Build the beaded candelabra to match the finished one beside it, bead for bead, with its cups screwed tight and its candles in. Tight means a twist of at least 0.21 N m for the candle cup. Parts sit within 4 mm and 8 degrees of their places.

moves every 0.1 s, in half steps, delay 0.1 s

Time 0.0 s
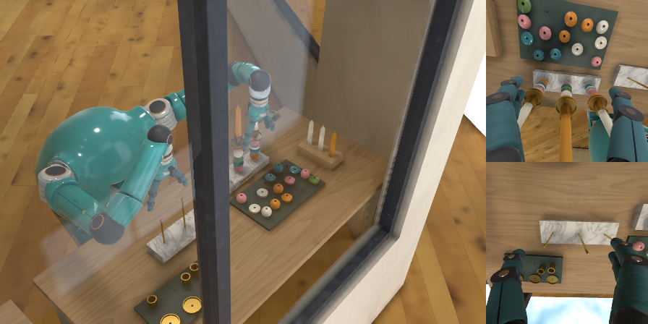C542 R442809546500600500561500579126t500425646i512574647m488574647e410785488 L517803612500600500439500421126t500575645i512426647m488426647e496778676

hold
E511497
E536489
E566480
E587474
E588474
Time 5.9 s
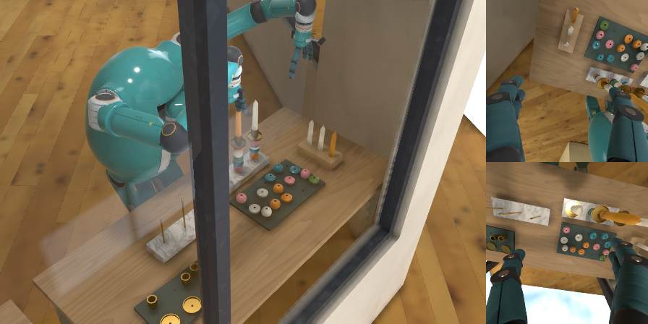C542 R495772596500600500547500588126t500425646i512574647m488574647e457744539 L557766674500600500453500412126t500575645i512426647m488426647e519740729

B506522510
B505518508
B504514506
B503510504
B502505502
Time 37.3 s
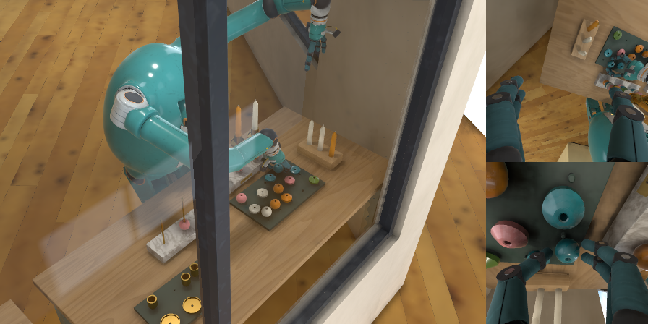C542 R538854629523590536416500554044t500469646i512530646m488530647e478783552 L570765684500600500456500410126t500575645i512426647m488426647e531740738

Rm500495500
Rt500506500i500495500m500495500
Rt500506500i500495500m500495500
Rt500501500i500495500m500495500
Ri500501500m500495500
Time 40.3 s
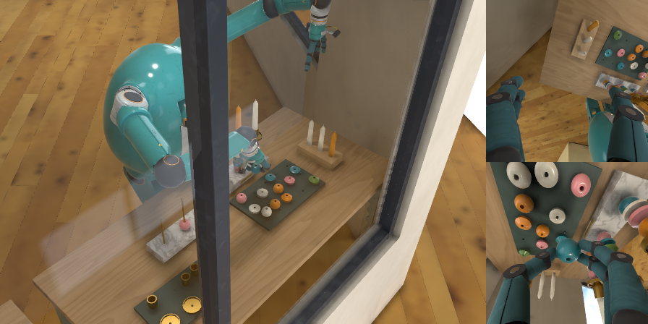C542 R514825595518591538409500542029t500478646i512525647m488522646e451763523 L570765684500600500456500410126t500575645i512426647m488426647e531740738

R460472444500492500500
R460472444499494502500
R457476445499494502500
R452478448500492500500
R445480456500488500500
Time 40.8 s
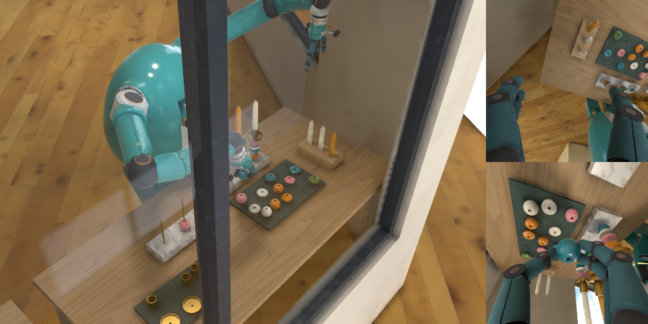C542 R503818580515591539407500536029t500478646i512525647m488522646e434757516 L570765684500600500456500410126t500575645i512426647m488426647e531740738

R440482465500486500500
R432486475499486502500
R426488481499486502500
R425490483500486500500
R429492485502486501500
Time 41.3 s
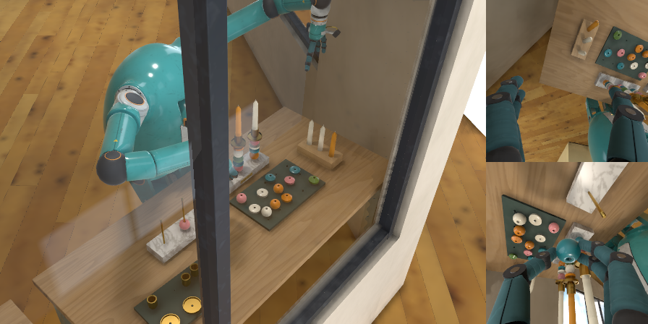C542 R484814572510591541403500524029t500478646i512525647m488522646e415751513 L570765684500600500456500410126t500575645i512426647m488426647e531740738

R437496487501486503500
R449502489499488502500
R465510490500492500500
R479514495500496500500
R492512497499498502500
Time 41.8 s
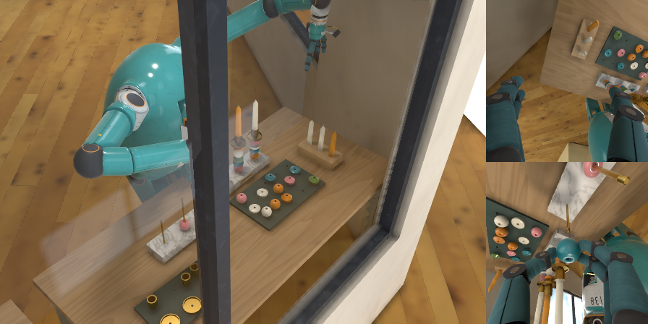C542 R470814569506591542401500514029t500478646i512525647m488522646e400746514 L570765684500600500456500410126t500575645i512426647m488426647e531740738

R499508497
hold
R500502500
hold
hold
R504502501
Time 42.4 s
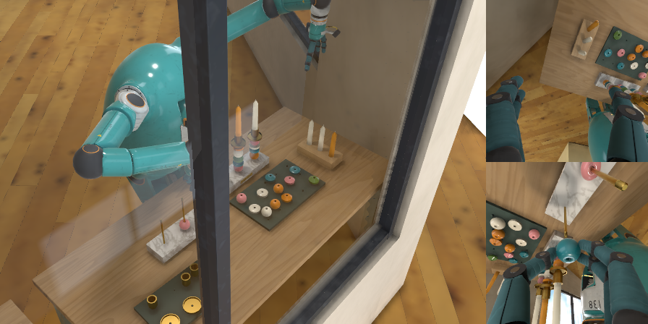C542 R469816568505591542401499514029t500478646i512525647m488522646e400747514 L570765684500600500456500410126t500575645i512426647m488426647e531740738

R506506500
R504510499e506498500
R503510499
hold
hold
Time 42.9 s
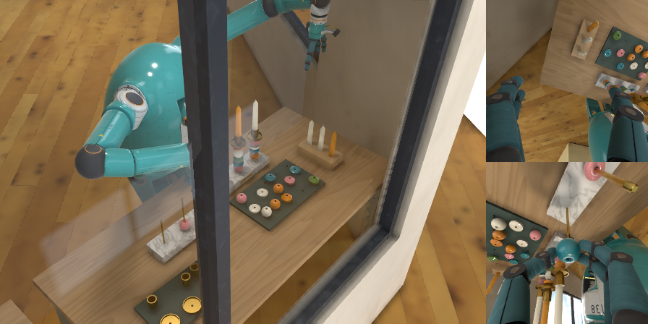C542 R470818568505591542401499514029t500478646i512525647m488522646e401747514 L570765684500600500456500410126t500575645i512426647m488426647e530739739

hold
hold
R500500500
R500504500
R500510500
R500512500
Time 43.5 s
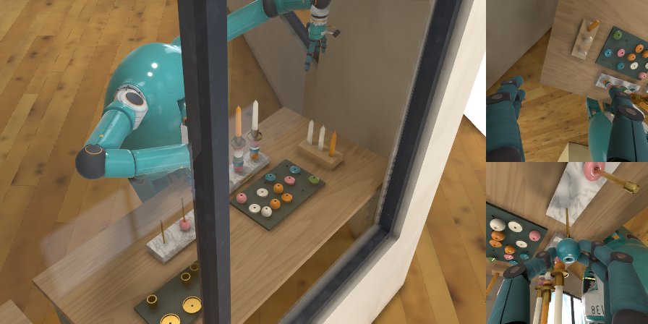C542 R470818568505591542401499514029t500478646i512525647m488522646e401747514 L570765684500600500456500410126t500575645i512426647m488426647e530739738

R500510500
R500510500
R500512500
R500512500
R500510500
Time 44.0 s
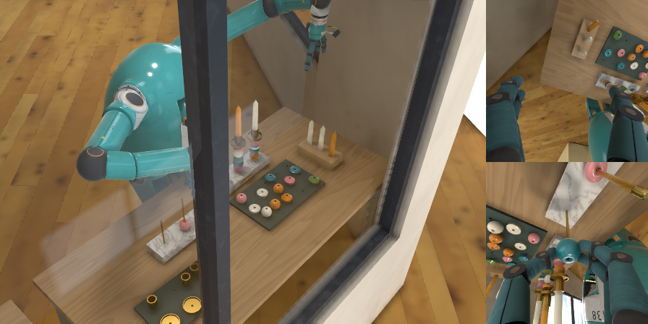C542 R470822568505591542401499514029t500478646i512525647m488522646e402749514 L570765684500600500456500410126t500575645i512426647m488426647e530739738

R500510500
R500510500
R502510501
R503510499
R501510498
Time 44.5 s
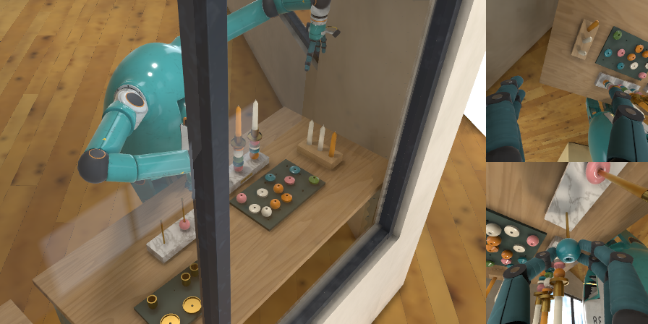C542 R470825568505591542401499514028t500478646i512525647m488522646e402750514 L570765684500600500456500410126t500575645i512426647m488426647e530739738

R500512500
R500512500
R500512500
R500510500
R500510500
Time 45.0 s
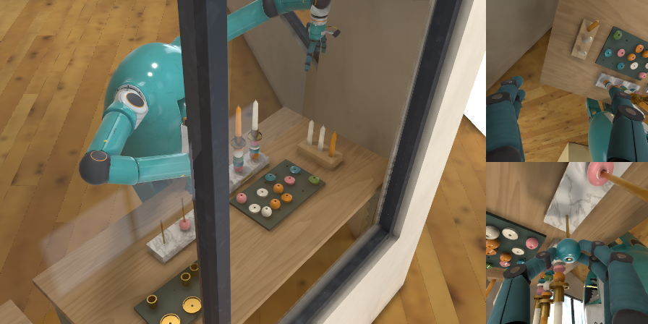C542 R470828568505591542401499514028t500478646i512525647m488522646e403752513 L570765684500600500456500410126t500575645i512426647m488426647e530739738

R502510501
R502512501
R501512498
R501512498
R500510500
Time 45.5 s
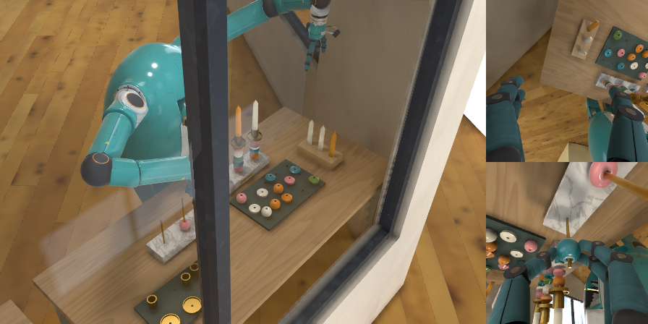C542 R470831568505591542401499514028t500478646i512525647m488522646e404753513 L570765684500600500456500410126t500575645i512426647m488426647e530739738

R500510500
R500510500
R502512501
R502512501
R501510498
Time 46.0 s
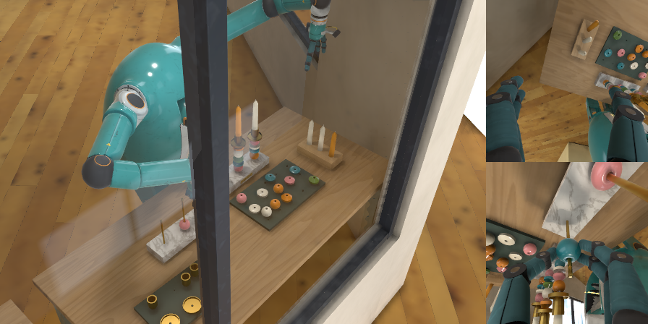C542 R470834568505591542401499514028t500478646i512525647m488522646e404755513 L570765684500600500456500410126t500575645i512426647m488426647e530739738

R501510498
R500512500
R502512501
R500510500
R500510500
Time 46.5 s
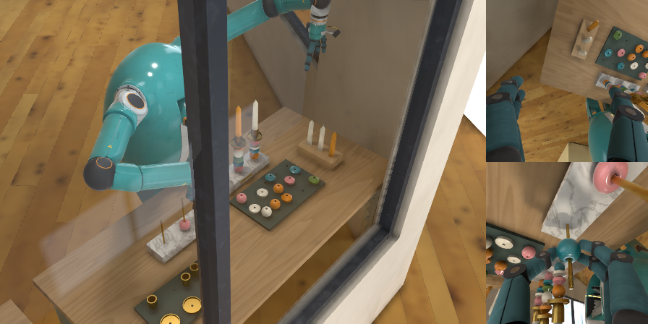C542 R470837568505591542401499514028t500478646i512525647m488522646e405757513 L570765684500600500456500410126t500575645i512426647m488426647e530739738

R500512500
R500512500
R500510500
R500510500
R500510500
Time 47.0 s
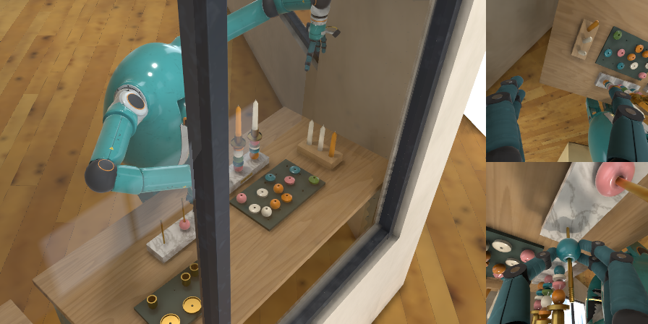C542 R470840568505591542401499514028t500478646i512525647m488522646e406758513 L570765684500600500456500410126t500575645i512426647m488426647e530739738

R502510501
R503510499
R501512498
R500512500
R500512500
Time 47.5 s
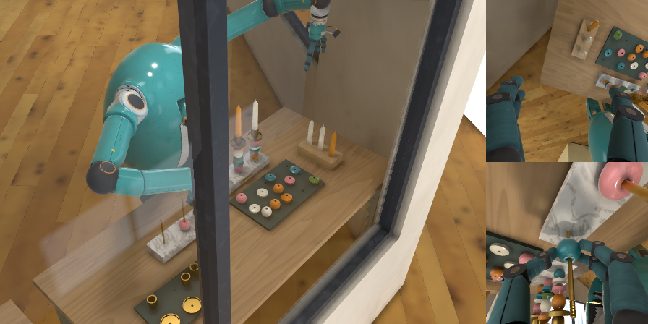C542 R470843568505591542401499514028t500478646i512525647m488522646e406760512 L570765684500600500456500410126t500575645i512426647m488426647e530739738

R500510500
R500510500
R500510500
R500512500
R502512501
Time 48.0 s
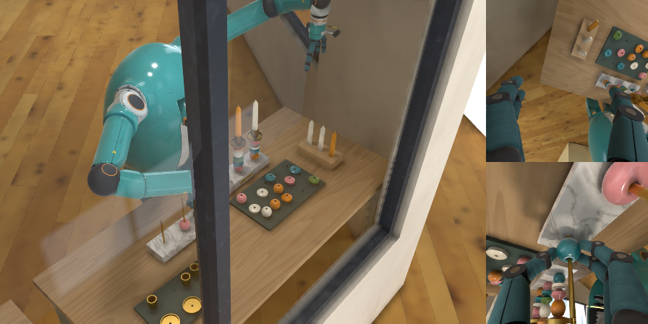C542 R470846568505591542401499514028t500478646i512525647m488522646e407762512 L570765684500600500456500410126t500575645i512426647m488426647e530739738

R502510501
R501510498
hold
hold
hold
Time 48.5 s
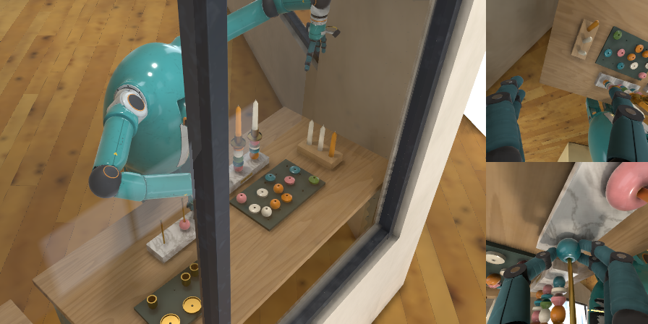C542 R470849568505591542401499514028t500478646i512525647m488522646e408763512 L570765684500600500456500410126t500575645i512426647m488426647e530739738

Rt500505498i500496499m500497499
Rt500501500i500499500m500499500
Rt500498500i500501500m500501500
Rt500497500i500503500m500503500
Rt500496500i500504500m500504500
Rt500491500i500508500m500508500
Rt500491500
Ri500503500
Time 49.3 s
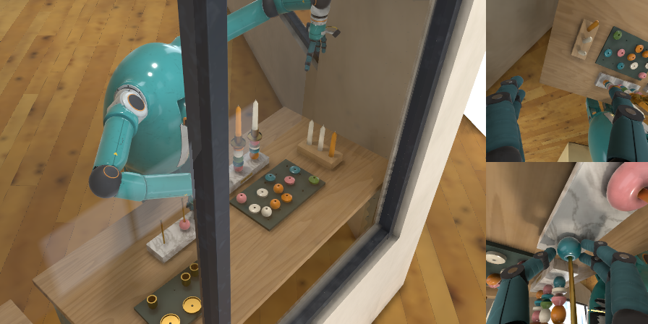C542 R471849568505591542401499514038t500473646i512530647m488527647e408763512 L570765684500600500456500410126t500575645i512426647m488426647e530739738

hold
Ri500499500
Rm500501500
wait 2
R500494500
R500484500
R499468502
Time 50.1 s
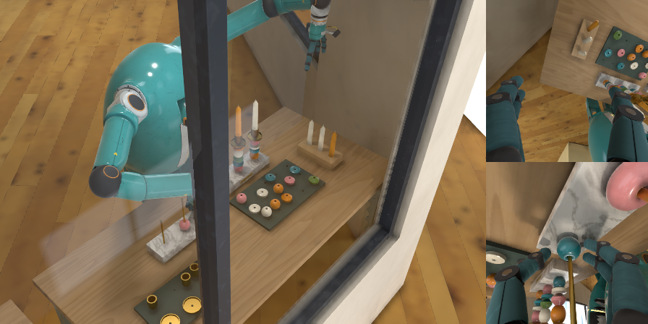C542 R470848568505591542401499514049t500466646i512533647m488532647e407763512 L570765684500600500456500410126t500575645i512426647m488426647e530739738

R497456501
R498444499
R501436498
R501432498
R500432500
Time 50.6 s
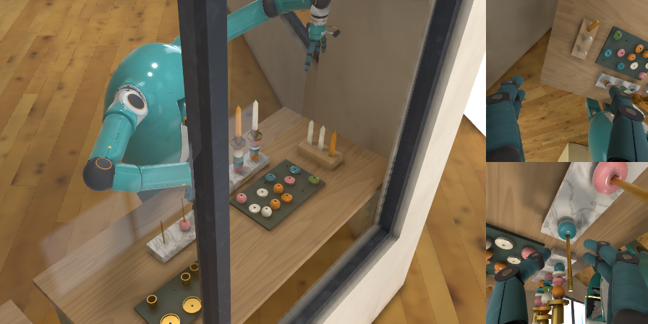C542 R470835568505591541401499514049t500466646i512533647m488532647e404756513 L570765684500600500456500410126t500575645i512426647m488426647e530739738

R504434501
R509440503500504500500
R521458505497510503500
R536474506494514504500
R552494509492520506500
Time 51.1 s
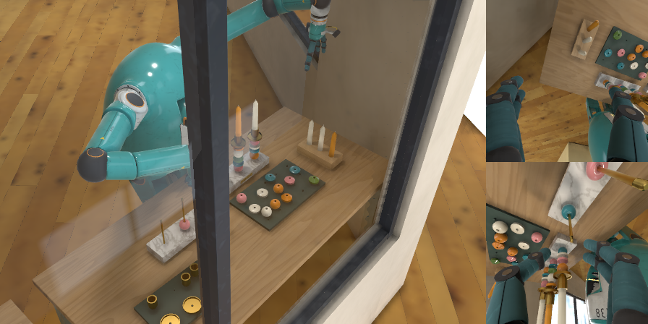C542 R472819569506591540402499518049t500466646i512533647m488532647e403750514 L570765684500600500456500410126t500575645i512426647m488426647e530739738

R563508513489526507500
R570514513487528508500e587518500
R571514514487528508500
R571514515487528508500
R571512515487530506500
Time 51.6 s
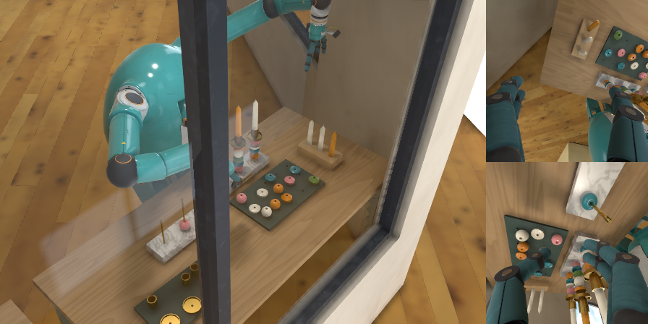C542 R489821572507595529408495540049t500466646i512533647m488532647e424755513 L570766684499600500456500410126t500575645i512426647m488426647e531740738

R563518519487528506500
R559520524487528506500
R554522533487528506500
R549526544487526506500
R545528553487524506500e581510548
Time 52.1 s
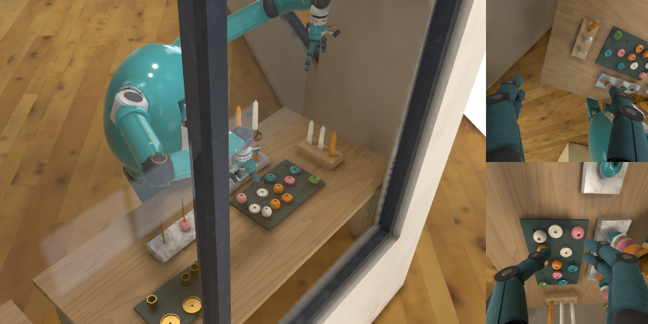C542 R507825577506599515423495564049t500466646i512533647m488532647e447759520 L570765684500600500456500410126t500575645i512426647m488426647e531740738

R544526557489524507500
R540528556489524507500
R537532553490524505500
R530532544492520504500
R523538533493514502500
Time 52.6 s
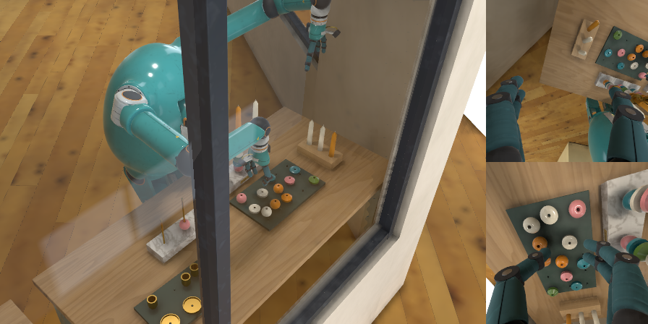C542 R519833592502600504440498580049t500466646i512533647m488532647e468763535 L570765684500600500456500410126t500575645i512426647m488426647e531740738

R514542522496508501500
R507544511
R503542505500502500500
R500536500
R500524500
